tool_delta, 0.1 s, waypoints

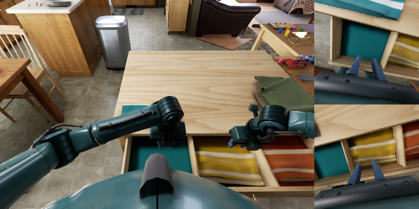R 299 519 267, 0 98 17, 100 0 0, 32. L 34 518 266, 0 100 4, 100 0 0, 32. Base. Head 0 48. Camera 1421, 0 74 67, 100 0 0

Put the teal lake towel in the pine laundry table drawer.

R500500500500500499500 L500500500500500500500 B500507499 E504498
